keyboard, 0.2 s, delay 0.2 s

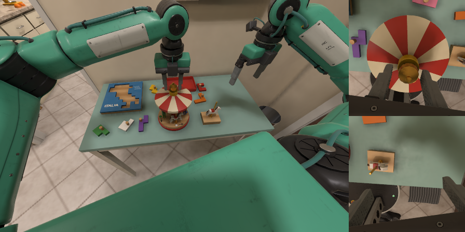R 277 279 391, 0 100 0, 93 0 37, 110. L -7 300 366, 0 100 1, 100 0 3, 44. Camera 517, 0 81 59, 100 0 0

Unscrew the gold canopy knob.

L> x12
